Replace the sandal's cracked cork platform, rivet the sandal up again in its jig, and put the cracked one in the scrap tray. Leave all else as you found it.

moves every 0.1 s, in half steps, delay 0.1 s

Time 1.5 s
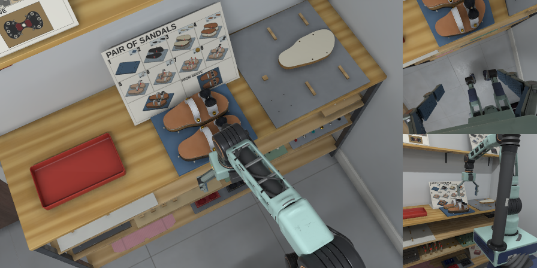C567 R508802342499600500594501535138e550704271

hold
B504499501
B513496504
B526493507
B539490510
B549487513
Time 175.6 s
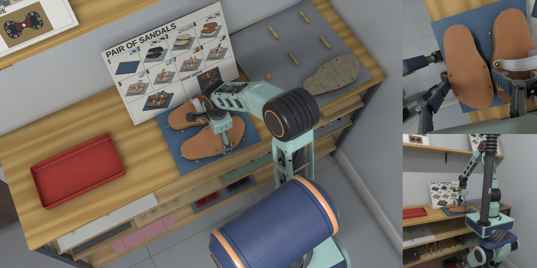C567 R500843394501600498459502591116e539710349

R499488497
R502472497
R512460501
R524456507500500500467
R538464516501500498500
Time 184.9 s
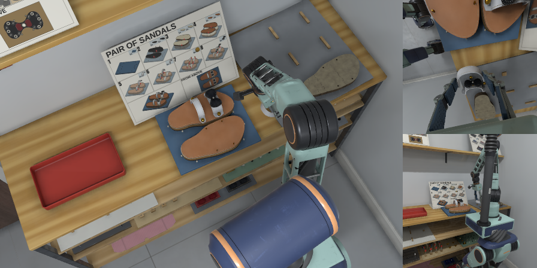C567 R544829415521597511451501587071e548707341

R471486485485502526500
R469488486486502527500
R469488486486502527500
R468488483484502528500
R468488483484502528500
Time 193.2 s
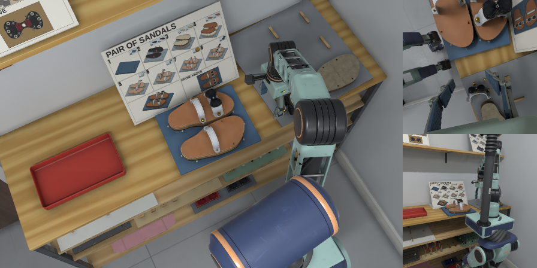C567 R545826416501600499460501592087e552707343

R534516518513500470500
R535516516513502470500
R534516518513502470500
R535516519514502469500
R536520518513502470500
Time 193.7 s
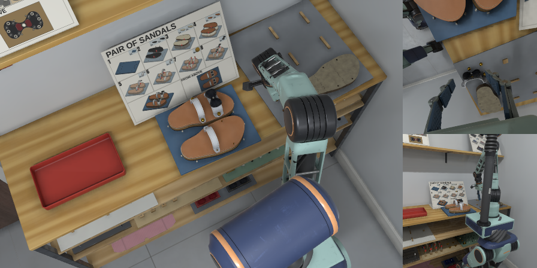C567 R554830421529595511462501592087e548708346

R533530515509500480500
R530540513505500489500
R523538509
R517528507
R509514504
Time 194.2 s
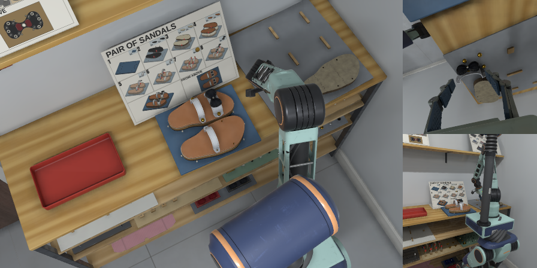C567 R562838425544588517463501593087e544712354

hold
hold
hold
R500504500
R503508499
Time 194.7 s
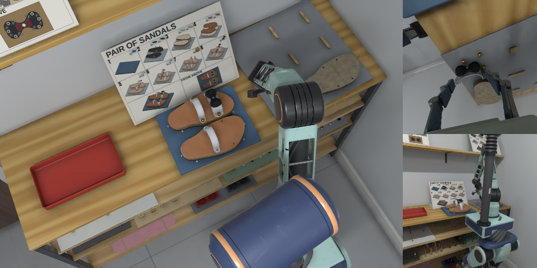C567 R564840425544588517462501593087e544713356

R504510501
R505510503
R505510503
R503510502
R504510501
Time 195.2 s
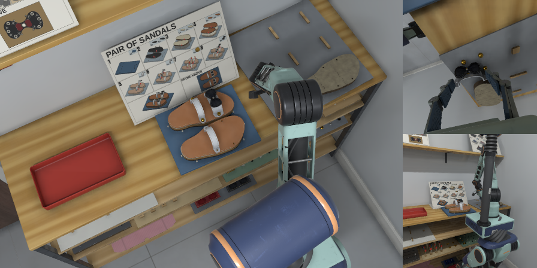C567 R565843426544588517463501593087e544714358

R503510502
R503510502
R503508502
R503506502
R503504502
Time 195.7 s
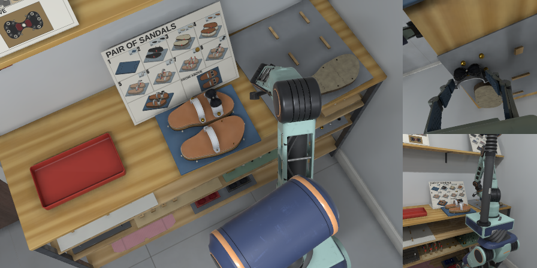C567 R566846426544588517463501593087e544715360

hold
hold
R500500500500500500480
hold
hold
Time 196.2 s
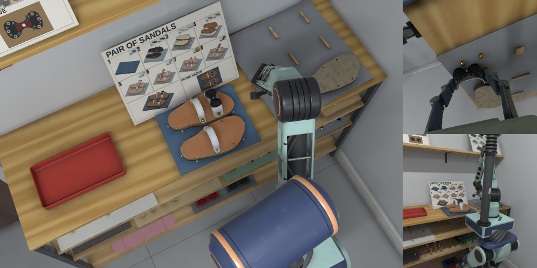C567 R566846427544588517463501593077e544716360

hold
hold
R500500500500500500492
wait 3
R498498499
R499494497
R499490497
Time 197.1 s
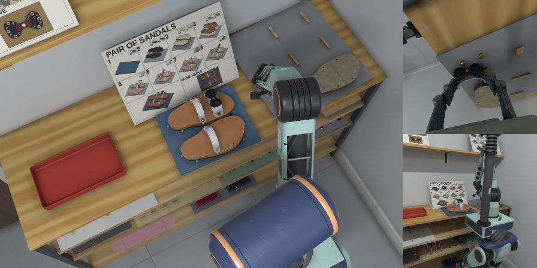C567 R566846427544588517463501593074e544715360

R498488499
R497488501
R500488500
R500490500
R500490500
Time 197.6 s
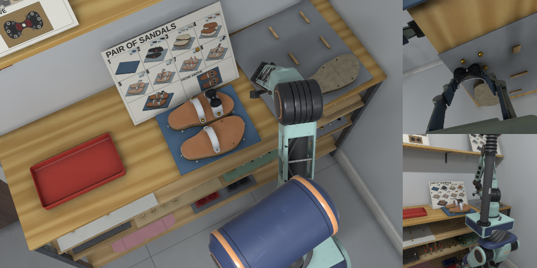C567 R566843426544588517463501593074e544714358

R498488499
R498488499
R498490499
R498490499
R498490499
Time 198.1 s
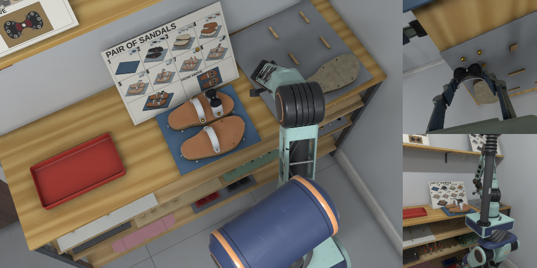C567 R565840426543588517462501593074e544713356

R498488499
R498488499
hold
R500498500
hold
